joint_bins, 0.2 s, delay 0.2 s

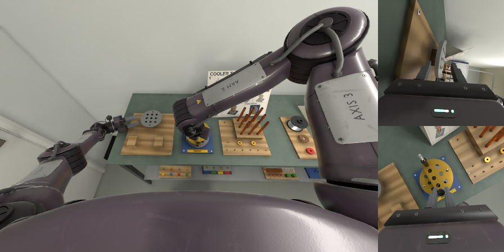R joints 109 3 -124 110 -70 -13 40, 445 -49 1027, 39 -19 -90, -44 -90 0, 17. L joints 44 35 -80 18 8 78 -32, 603 335 912, 48 -86 -20, 10 -18 98, 51. Torso joints 864. Base. Head 0 56. Camera 127 3 1563, 55 0 -83, 0 -100 0

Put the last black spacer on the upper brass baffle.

122 126 124 124 131 124 127 23 128 128 128 128 128 128 128 117 128 128 128 128 128 128
